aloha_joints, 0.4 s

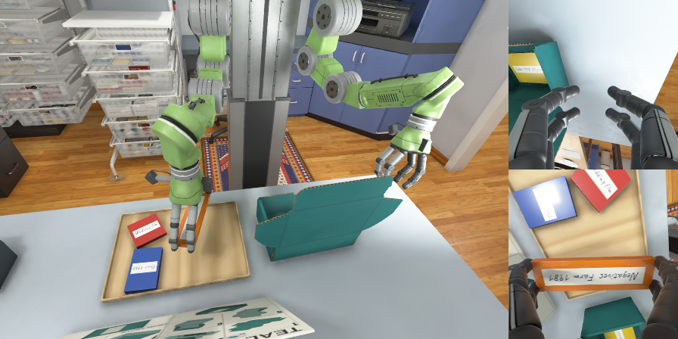R joints 10 -1 76 36 56 -142 -120, 542 -283 992, 1 0 -100, -97 25 -1, 126, tips 19 -86 139, 18 87 138, -18 87 138, -18 -86 138. L joints 18 -23 88 54 68 -137 -51, 514 266 1030, 25 -20 -95, 4 98 -20, 39, tips 18 27 147, 18 -27 146, -18 -28 146, -18 27 147. Torso joints 761. Base. Camera 955 -227 1500, -74 16 -65, 17 98 5
[0.315, -0.403, 1.530, 0.939, 1.187, -2.383, -0.893, 0.31, 0.018, 0.027, 0.147, 0.018, -0.027, 0.146, -0.018, -0.028, 0.146, -0.018, 0.027, 0.147, 0.183, -0.025, 1.319, 0.637, 0.971, -2.486, -2.097, 1.00, 0.019, -0.086, 0.139, 0.018, 0.087, 0.138, -0.018, 0.087, 0.138, -0.018, -0.086, 0.138, 0.761, 0.000, 0.000, 0.000]

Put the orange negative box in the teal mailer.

[0.316, -0.403, 1.530, 0.939, 1.187, -2.383, -0.893, 0.31, 0.018, 0.028, 0.147, 0.018, -0.028, 0.146, -0.018, -0.028, 0.146, -0.018, 0.028, 0.147, 0.017, -0.084, 1.444, 0.521, 0.909, -2.402, -1.556, 1.00, 0.019, -0.065, 0.146, 0.018, 0.053, 0.149, -0.018, 0.054, 0.149, -0.018, -0.053, 0.149, 0.761, 0.000, 0.000, 0.000]
